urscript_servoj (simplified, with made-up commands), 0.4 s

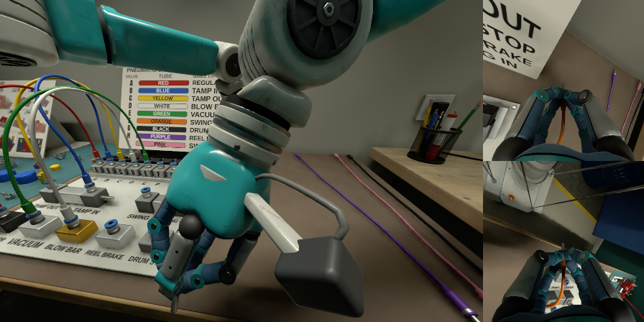R joints 99 28 -100 116 100 -35 28, 258 54 88, -24 42 -88, 36 87 32, 4, tips 0 -4 122, 5 0 123, 0 13 121, -13 0 121. L joints 84 13 -72 48 70 -60 -151, 650 -9 103, 43 -20 -88, 79 -38 47, 4, tips 0 4 122, 7 0 123, 0 -14 121, -13 0 122. Torso joints 483. Base. Head 0 25. Camera 169 0 247, 91 0 -43, 0 -100 0
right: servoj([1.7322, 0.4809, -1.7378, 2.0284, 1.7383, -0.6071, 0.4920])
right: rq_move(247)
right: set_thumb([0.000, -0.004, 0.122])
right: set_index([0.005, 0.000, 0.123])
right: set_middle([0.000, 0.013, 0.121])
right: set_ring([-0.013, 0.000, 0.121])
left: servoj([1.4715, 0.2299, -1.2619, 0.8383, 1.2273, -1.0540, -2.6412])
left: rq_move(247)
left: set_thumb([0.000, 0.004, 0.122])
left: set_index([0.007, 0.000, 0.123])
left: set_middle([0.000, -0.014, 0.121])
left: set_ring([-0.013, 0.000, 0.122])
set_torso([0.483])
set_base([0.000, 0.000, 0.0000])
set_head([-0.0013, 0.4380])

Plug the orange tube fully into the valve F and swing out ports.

right: servoj([1.8062, 0.4987, -1.7754, 2.0972, 1.5333, -0.5781, 0.5778])
right: rq_move(255)
right: set_thumb([0.000, 0.009, 0.112])
right: set_index([-0.016, 0.000, 0.107])
right: set_middle([0.000, -0.004, 0.110])
right: set_ring([0.005, 0.000, 0.110])
left: servoj([1.4967, 0.1947, -1.1289, 0.6559, 1.4004, -1.1650, -2.6524])
left: rq_move(255)
left: set_thumb([0.000, -0.005, 0.117])
left: set_index([-0.009, 0.000, 0.113])
left: set_middle([0.000, -0.002, 0.115])
left: set_ring([-0.001, 0.000, 0.115])
set_base([0.000, 0.000, 0.0001])
